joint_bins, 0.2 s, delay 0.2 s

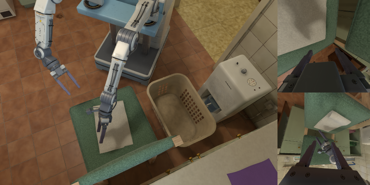R joints 3 55 88 -95 -52 45, 860 -28 700, 36 77 -53, -91 42 0, 52. L joints 0 76 52 0 12 125, 1015 190 589, 64 0 -77, 63 57 53, 80. Torso joints 481. Camera 1167 431 1606, -42 -12 -90, -36 93 4

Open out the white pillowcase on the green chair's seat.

128 125 129 126 128 130 166 128 125 130 128 129 128 255 114
